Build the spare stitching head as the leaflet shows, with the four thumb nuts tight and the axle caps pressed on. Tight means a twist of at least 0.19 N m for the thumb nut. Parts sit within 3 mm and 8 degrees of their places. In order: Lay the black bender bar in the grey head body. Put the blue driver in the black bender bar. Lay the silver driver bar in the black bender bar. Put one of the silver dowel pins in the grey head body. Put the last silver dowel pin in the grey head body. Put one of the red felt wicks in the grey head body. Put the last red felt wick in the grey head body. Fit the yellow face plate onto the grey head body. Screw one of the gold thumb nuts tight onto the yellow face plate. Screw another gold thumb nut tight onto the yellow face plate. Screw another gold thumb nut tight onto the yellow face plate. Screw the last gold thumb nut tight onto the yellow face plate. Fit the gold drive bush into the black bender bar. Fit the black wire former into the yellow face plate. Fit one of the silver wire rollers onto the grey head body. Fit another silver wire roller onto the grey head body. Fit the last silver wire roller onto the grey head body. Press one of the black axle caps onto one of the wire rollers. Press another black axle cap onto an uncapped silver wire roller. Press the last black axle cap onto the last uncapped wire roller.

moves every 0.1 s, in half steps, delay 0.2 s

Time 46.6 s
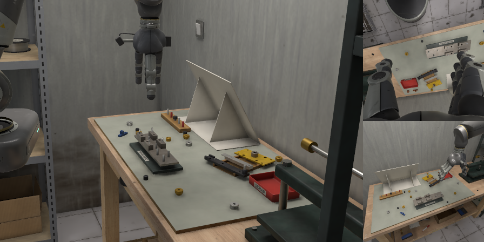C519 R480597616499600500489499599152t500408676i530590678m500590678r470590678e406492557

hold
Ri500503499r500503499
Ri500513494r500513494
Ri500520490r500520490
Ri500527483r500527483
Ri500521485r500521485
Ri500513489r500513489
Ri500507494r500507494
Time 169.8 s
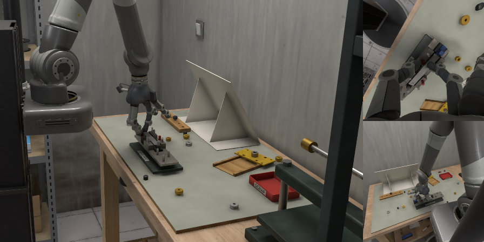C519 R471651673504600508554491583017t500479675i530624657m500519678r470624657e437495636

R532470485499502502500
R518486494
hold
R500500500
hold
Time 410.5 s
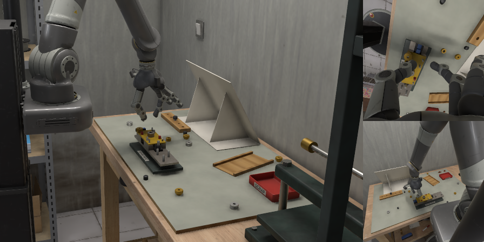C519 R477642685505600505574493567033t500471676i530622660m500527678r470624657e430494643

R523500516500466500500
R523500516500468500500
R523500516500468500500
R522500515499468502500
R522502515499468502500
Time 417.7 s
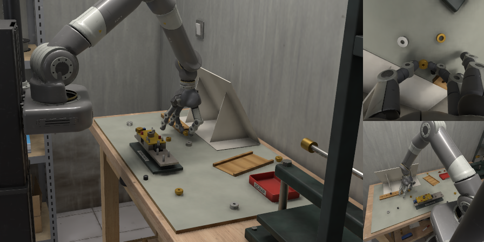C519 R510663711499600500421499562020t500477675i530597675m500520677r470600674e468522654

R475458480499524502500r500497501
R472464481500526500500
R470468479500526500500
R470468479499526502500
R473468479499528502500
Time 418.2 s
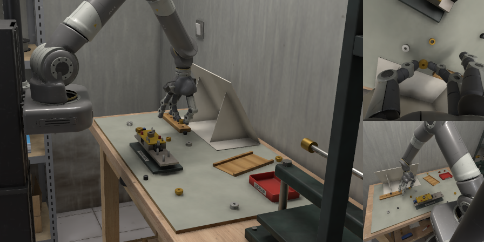C519 R504651706500600501435499576020t500477675i530595676m500520677r470595676e459511649

R473472479499528502500
R472478481499528502500
R474486482500530500500
R475494483500530500500
R476498481499530502500
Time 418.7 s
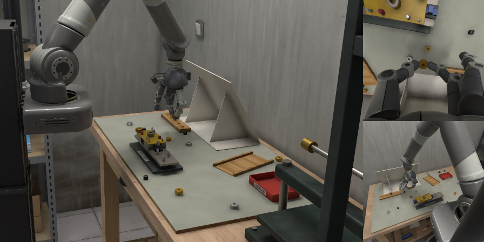C519 R497643700499600501458499591020t500477675i530595676m500520677r470595676e450504646

R476500481499530502500
R476500481499532502500e475488503
R476500481500532500500
R475500483500530500500
R476500481499530502500
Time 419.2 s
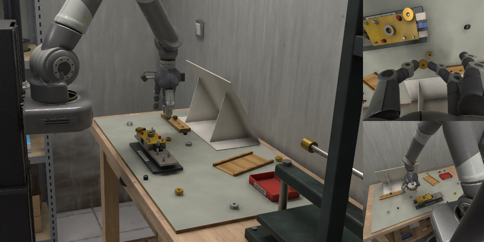C519 R491643695499600501488499599020t500477675i530595676m500520677r470595676e444500645

R478500483499530502500
R476498481500532500500
R475498483500532500500
R474500482500530500500
R476504481500530500500
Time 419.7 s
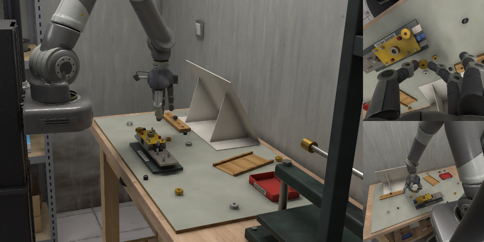C519 R485643689499600501518499598020t500477675i530595676m500520677r470595676e439498644

R478506485500528500500
R484514488499522502500
R491524493499512502500
R497524498500506500500
R498518499
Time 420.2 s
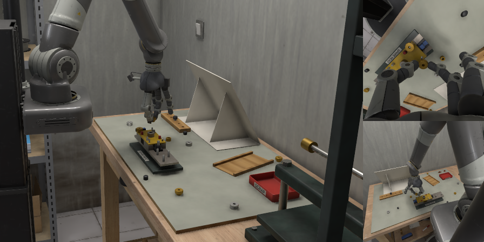C519 R479646684499600501542499591020t500477675i530595676m500520677r470595676e437497645

R498508499
R500502500
Rt500507498i500499500m500490497
Rt500504499m500494498r500499501
Rt500502500i500502499m500496499r500502499
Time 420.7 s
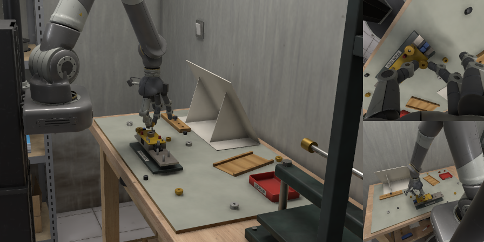C519 R479649684499600501544499590020t500477675i530595676m500520677r470595676e438498646

R501500498i500505498r500504498
R502500497t500503499i500506497r500505497
Rt500504499i500505498m500495499r500505498
R503500500
R503500500
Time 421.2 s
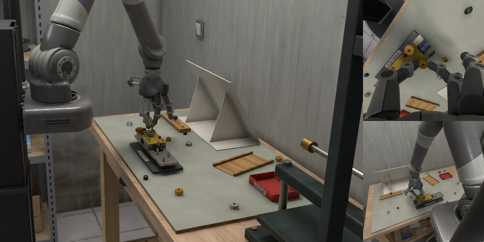C519 R479649684499600501544499590021t500476676i530599674m500521677r470599674e438498646

Rt500504499i500501499m500494498r500501499
R501500498
R501502498
R500504500
hold
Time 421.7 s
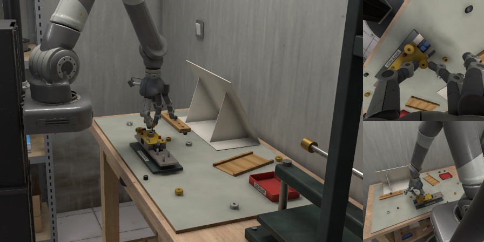C519 R480649684499600501544499590021t500476676i530602673m500521678r470602673e439499646

R500502500
R498504499
hold
R500502500
R500502500
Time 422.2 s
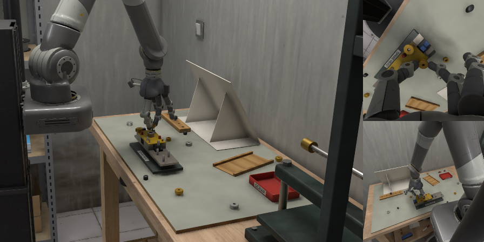C519 R480651684499600501544499590021t500476676i530602672m500521677r470602672e439499647

R500502500
R500504500
hold
R500502500
R500502500
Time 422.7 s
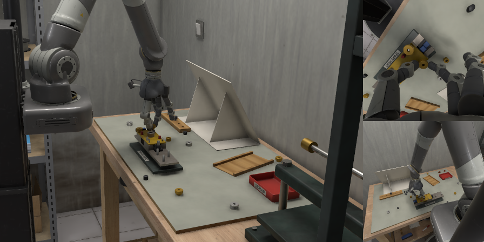C519 R480652684499600501544499590021t500476676i530602672m500521677r470602672e440500647

R500504500
hold
R500498500m500494498
hold
hold
hold
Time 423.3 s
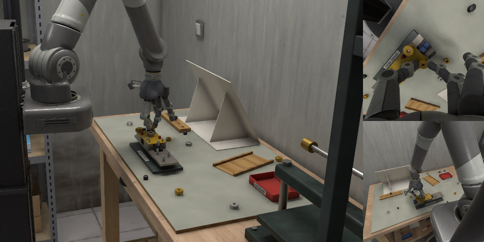C519 R480652684499600501544499590021t500476676i530602672m500520677r470602672e440500648

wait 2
R501498498500510500500
R501498498500522500500
R500498500500534500500t500505499m500493498
R500500500500546500500t500506498i500498501m500492497r500498502
R500500500500556500500t500507498i500496502m500491497r500495503
R500498500500564500500t500508497i500495503m500490496r500494503
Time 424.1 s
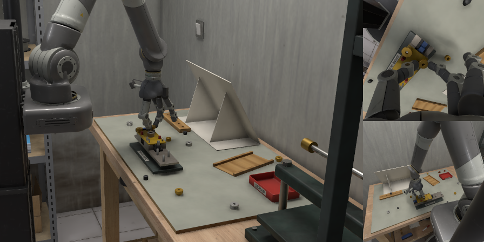C519 R480652683500600501561499579020t500476676i530602673m500520677r470602672e438500649

R500498500500566500500t500509497i500495502m500488496
R500500500500564500500t500510497i500496502m500487496r500497501
R500500500500558500500
R500498500500550500500
R502498501500538500500
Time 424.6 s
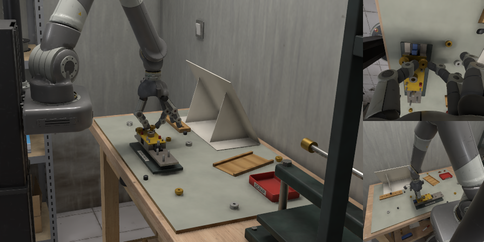C519 R479652682500600501596499529019t500476676i530596676m500519677r470596676e435500653

R502500501500526500500
R502498501500514500500
R502498501
Rt500509497m500489496r500499500
hold
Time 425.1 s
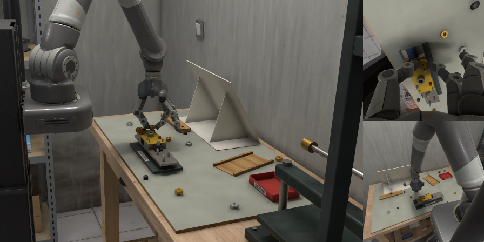C519 R479652681500600501600500502019t500476676i530595676m500519677r470595676e433500654

Rt500507498m500492497
Rt500502499m500497499r500501500
R502498501501496498500t500499500m500501500
R502498501501488498500t500498500m500502500
R500498500500478500500t500498500m500503500
R500500500500464500500m500502500
R500500500500452500500
R500500497500442500500
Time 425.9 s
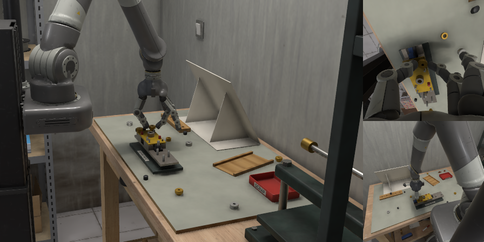C519 R479652682501600502599499515025t500473676i530595676m500522677r470595676e434500653

R501500498500436500500
R500500500500434500500i500513493m500501500r500513493
R500500500500434500500i500517491r500520489
R500500500500440500500i500517490m500502500r500520488
R500500500500450500500i500516489r500515489
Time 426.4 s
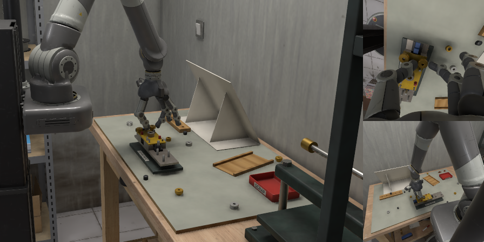C519 R480652683500600502573499568026t500473676i530602673m500523678r470602673e438500649

R500500500500462500500i500513490r500510492
R500500500500474500500r500507494
R500498500500488500500i500505496
hold
R500500500r500501499
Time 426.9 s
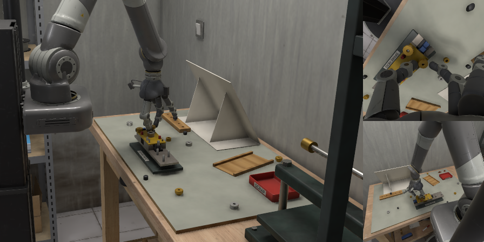C519 R480652684500600502543499590028t500473676i530622659m500524678r470623659e441500647

hold
Rt500505500m500497501
Rm500496501
Rm500496500
Rt500503498i500501499m500497498r500499501
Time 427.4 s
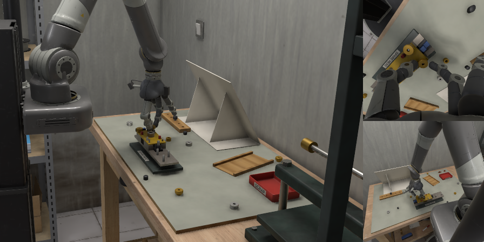C519 R480652684499600502542499591025t500475676i530623658m500523678r470624657e441500647

Rt500502499i500502498m500498499r500501500
R500500500500510500500t500503499m500498500
R500500500500524500500t500504499i500501499m500496499r500499501
R500500500500538500500t500508498i500498501m500491497r500496504
R500500500500550500500t500511496i500494505m500486494r500493506e484502518
R499500502500562500500i500492506m500487495r500490508
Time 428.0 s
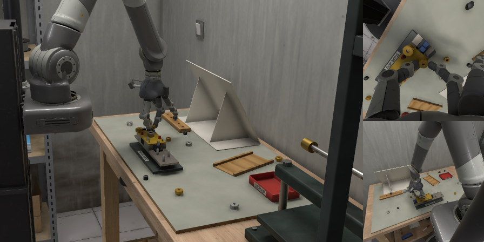C519 R480652683500600502554499584021t500476676i530622659m500521678r470624658e440500648

R499498502500570500500i500494505
R502498501500572500500i500496503m500487496r500492506
R502500501500574500500i500498501r500492505
R500498503500574500500r500493505
R502498501500572500500r500494504
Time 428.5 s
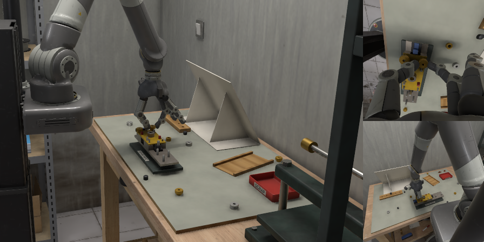C519 R479652682500600501593499536019t500477676i530610669m500519677r470612668e435500653

R502500501500564500500t500510497i500496503m500488496r500496503
R502500501500556500500t500509497i500494503m500489496r500499500
R503498502500542500500i500496502m500490496r500502499
R503498502500528500500t500508498i500501499
R503500502501516498500m500491497
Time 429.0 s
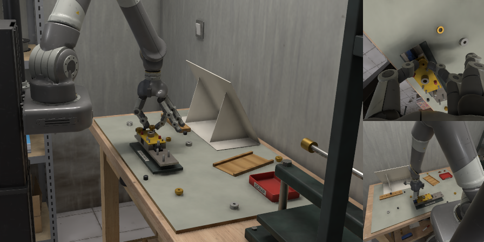C519 R478652681500600501597500475019t500477676i530604673m500519678r470604673e431501657

Rr500503498
hold
R503498502500498500500t500507497m500492497
Rt500507498
Rm500493498
R500500500500500500500r500503498
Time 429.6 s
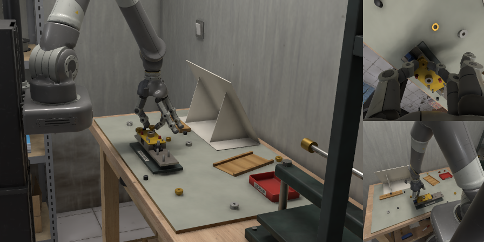C519 R478652681501600501594500465019t500477676i530603674m500520678r470605672e430501657

hold
hold
hold
R500500500500500500500
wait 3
Rt500506498m500492497
Rt500503499i500503499m500496499r500501499
Rt500499500i500501500m500501500r500501500
Rt500498500m500502500r500501500
Rt500497500i500499501m500503500
Rt500497500m500503500
Ri500503498m500502500r500502499
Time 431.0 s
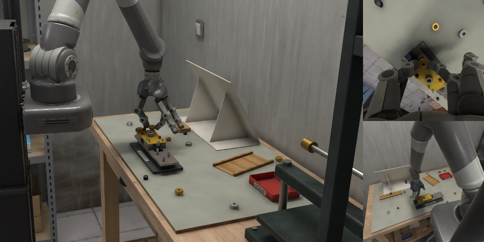C519 R477652681501600501594500465024t500475676i530603674m500522678r470606671e430501657

Ri500511492r500508494
Ri500511493r500514489
R500500500500492500500i500512491r500513490
R503500502500480500500i500512490r500511491
R504498501500466500500i500510492r500507494
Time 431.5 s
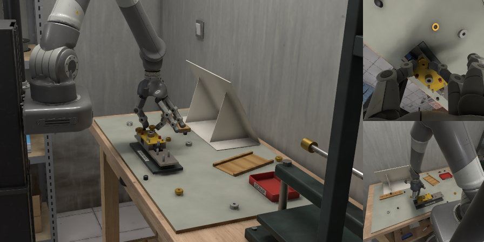C519 R477652681501600501594500467028t500473676i530614666m500524678r470617663e430501657

R503498500500454500500i500507494
R500500500500442500500
R500500500500432500500r500501499
R500500500500428500500i500504496
R500500500500428500500i500505496
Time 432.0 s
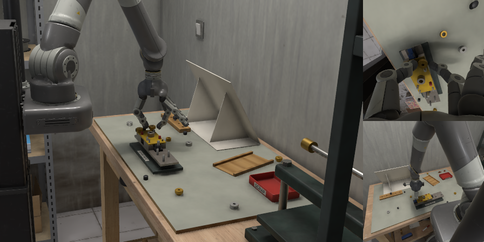C519 R479652682500600501600500508028t500473676i530621660m500524678r470624657e433500654

R498500499500426500500
R500500500500426500500
R501500498500432500500i500501499
R501498498500440500500
R498498499500454500500
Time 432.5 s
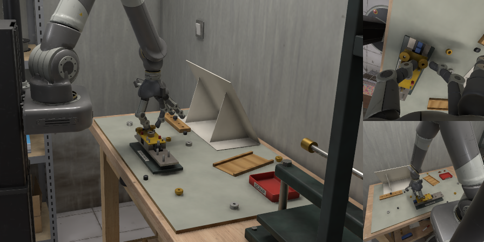C519 R480652683500600501569499572028t500473676i530625657m500524678r470624657e438500650

R497500500500468500500
R497500500500480500500
hold
hold
Rt500505500m500495500
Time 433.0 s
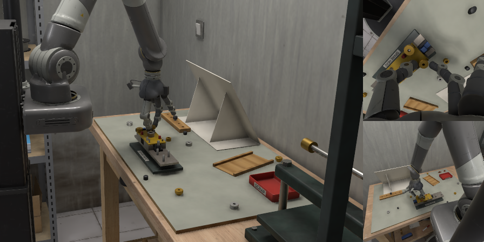C519 R479651684500600501540499591028t500473676i530625657m500524678r470624657e440499647

Rt500504499i500499501m500495499r500499501
Rt500504500i500500499m500496500r500501500
Rt500503499i500499501m500496499r500499501
Rt500506498i500495504m500490497r500494505
Rt500509496i500493506m500486494r500492507
R500500500500502500500t500508497i500492506m500487495r500493506
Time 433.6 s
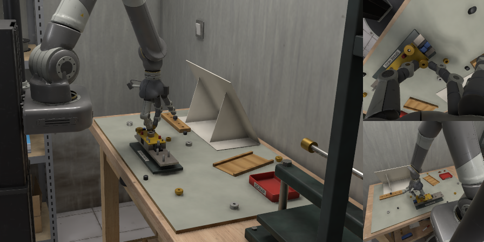C519 R479651684500600501541499591021t500477676i530624657m500521678r470623659e440499647

R500500500500512500500t500508497i500492506m500487495r500494504
R500500500500526500500t500509497i500492506m500486495r500494504
R500500500500540500500i500492505m500485495r500495504
R500500500502552501500i500492505r500493504
R500500500502564501500i500492505
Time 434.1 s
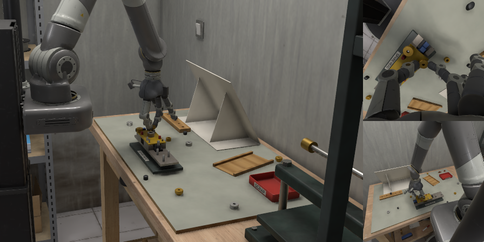C519 R479652684500600501554499584019t500478675i530612667m500520678r470610668e439500648

R500500500500572500500i500492505
R500500500500576500500i500492505r500495503
R500500500500574500500i500494503m500486495r500494503
R500500500500574500500e476504524
R500500500500572500500
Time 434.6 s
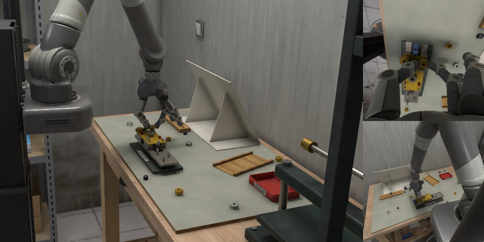C519 R479652682500600502594499533019t500478675i530600675m500520678r470602673e435500652

R500500500500566500500i500498500r500497501
R500500500500556500500
R500500500500540500500
R500500500500526500500
R500500500500514500500
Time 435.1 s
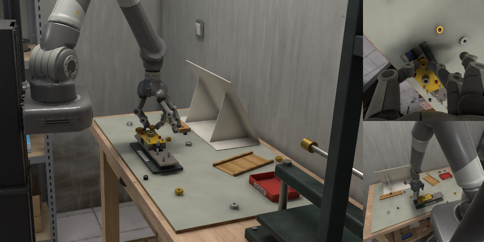C519 R478652681500600501597500475019t500478675i530595676m500520678r470596676e431501656

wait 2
Rt500506498m500490497r500499500
Rt500502499m500497499r500499500
Rt500499500m500501500r500501500
Rt500498500m500502500r500501500
Rt500498500m500502500
Rt500498500
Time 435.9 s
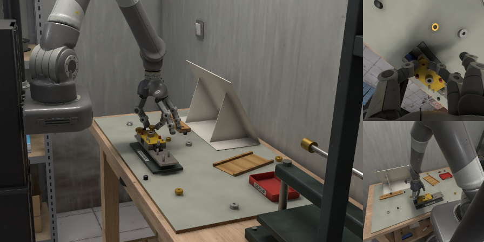C519 R477652681501600501593500463023t500476676i530595676m500522678r470596676e430501657

R500500500500498500500
R500500500500488500500i500507497m500501500r500507497
R500500500500474500500i500518490m500501500r500517491
R503500500500460500500i500520488m500501500r500517490
R500500500500446500500t500499500i500519488r500513491
R500498500500434500500r500510492
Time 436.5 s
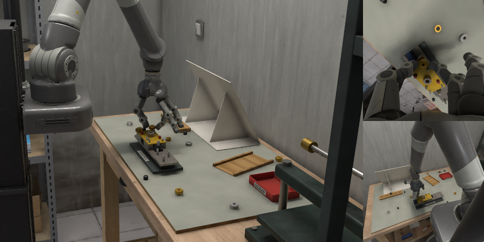C519 R478652681500600501598500482026t500474676i530610668m500524678r470610669e432501656

R500498500500428500500i500507494r500510492
R501500498500426500500i500504497r500508493
R501502498500426500500i500503497
R500500500500426500500r500503498
R500500500501428498500i500501499
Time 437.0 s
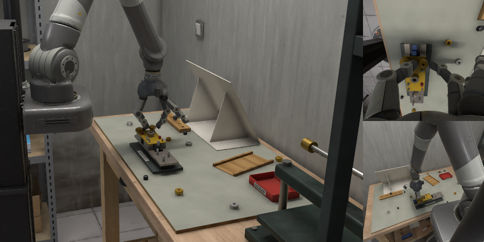C519 R479652682500600501590500543027t500474676i530623658m500524678r470622659e435500652

R500500500501436498500
R500500500500446500500
R500498500500460500500
R500498500500472500500
hold
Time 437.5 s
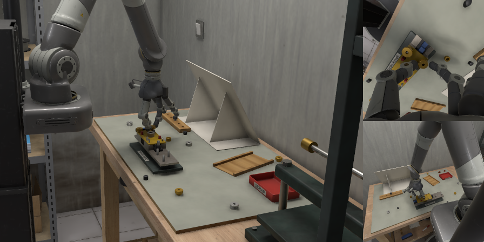C519 R480652684500600502549499587027t500473676i530625657m500524678r470625657e440499648

R500500500500498500500
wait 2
Rt500504500m500496500
hold
Rt500501500m500499500
Rt500503499i500498502m500494498r500498502
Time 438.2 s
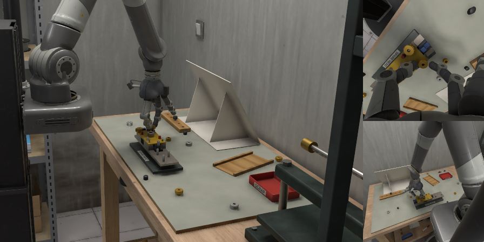C519 R479652684500600502541499591024t500475676i530625657m500522678r470625657e440499647

Rt500506498i500493506m500489496r500494505
Rt500509497i500493506m500486495r500493506
R498500499500502500500i500492506r500492506
R500500497500512500500t500509497i500492506m500487495r500492506
R501500498500526500500i500492506r500492506
R500500500500540500500i500492505r500492505
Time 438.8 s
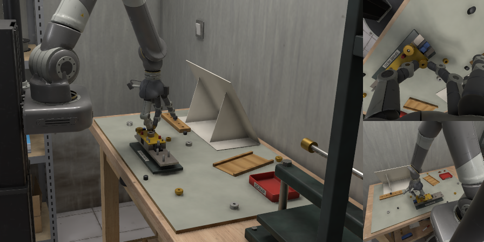C519 R479652684500600502543499590019t500477675i530616664m500519677r470616664e440499647

R500500500500552500500i500492505r500492505
R501500498500566500500i500492505r500492505
R500500500500572500500i500492505r500492505
R500500500500574500500i500492504r500493504
R500500500502574501500
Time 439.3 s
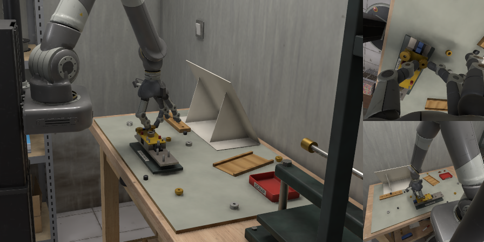C519 R479652683500600501581499559019t500477675i530604672m500519677r470604672e437500650

R500500500502574501500
R500500500500572500500i500497501e477504523
R500500500500566500500
R500500500500556500500
R500500500500542500500
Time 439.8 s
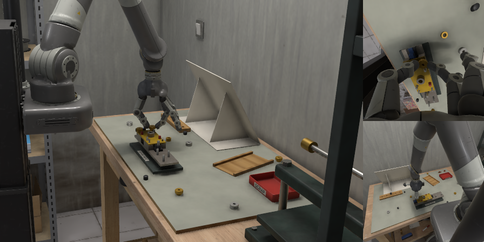C519 R478652681501600502600500492019t500477675i530596676m500519677r470599675e432500655

R500500500500528500500
hold
R500500500500502500500
hold
hold
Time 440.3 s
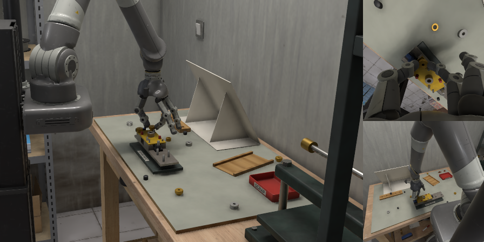C519 R478652681501600501593500463019t500477675i530595676m500519677r470599675e430501657

Rt500506498m500491497r500499500
Rt500502499m500497499r500499500
Rt500499500m500501500r500501500
Rt500498500m500502500r500501500
Rt500498500
hold
R500500500500498500500
R500500500500488500500t500501500
R500500500500474500500t500501500
R500500500500460500500
R500498500500448500500i500505497m500501500r500505497
